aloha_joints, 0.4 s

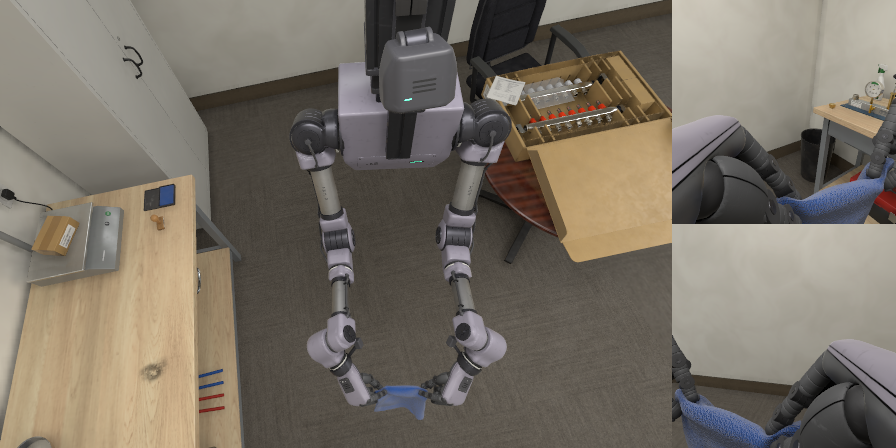R joints 27 -9 80 32 -63 2, 645 -55 254, 4 65 -76, 98 12 15, 0, tips 10 38 124, 21 50 126, 5 45 63, -12 43 56, -28 40 51. L joints 26 -7 82 34 -64 1, 641 65 255, 3 -65 -76, -98 13 -16, 0, tips 12 -38 126, 21 -56 127, 5 -44 66, -12 -42 59, -27 -39 53. Torso joints 719. Base. Camera 677 -85 1386, -44 -8 -89, -1 100 -9
[0.461, -0.129, 1.424, 0.593, -1.116, 0.024, 0.00, 0.012, -0.038, 0.126, 0.021, -0.056, 0.127, 0.005, -0.044, 0.066, -0.012, -0.042, 0.059, -0.027, -0.039, 0.053, 0.473, -0.152, 1.401, 0.560, -1.102, 0.028, 0.00, 0.010, 0.038, 0.124, 0.021, 0.050, 0.126, 0.005, 0.045, 0.063, -0.012, 0.043, 0.056, -0.028, 0.040, 0.051, 0.719, 0.000, 0.000, 0.000]

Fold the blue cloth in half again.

[0.463, -0.129, 1.422, 0.593, -1.115, 0.024, 0.00, 0.016, -0.053, 0.123, 0.020, -0.043, 0.123, 0.005, -0.044, 0.066, -0.012, -0.042, 0.059, -0.028, -0.038, 0.053, 0.475, -0.150, 1.398, 0.560, -1.102, 0.028, 0.00, 0.016, 0.051, 0.120, 0.020, 0.037, 0.120, 0.005, 0.045, 0.063, -0.012, 0.043, 0.056, -0.027, 0.039, 0.051, 0.719, 0.066, -0.008, -0.200]
